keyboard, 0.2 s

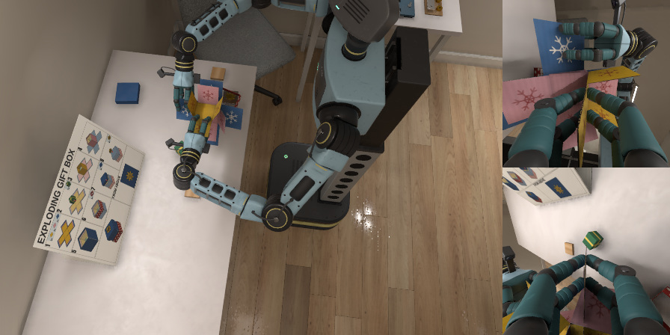R -208 1147 676, -7 77 -64, 8 64 76, 0, tips 19 -6 130, 19 5 131, -19 4 129, -19 -7 129. L -135 1105 606, 20 15 97, 2 -99 15, 0, tips 19 6 128, 19 -5 128, -19 -4 131, -19 6 129. Base. Camera 2118, 2 93 37, 100 -2 0

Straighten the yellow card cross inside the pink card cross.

-
